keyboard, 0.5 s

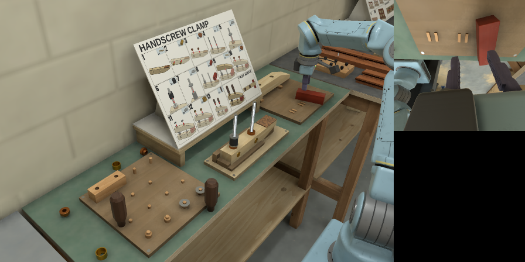R 378 574 1105, 5 100 -1, 43 -1 90, 43. Base. Camera 665, 0 57 82, 100 0 0

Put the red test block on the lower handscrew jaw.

> d22 f24 w26 i1 e4 j2
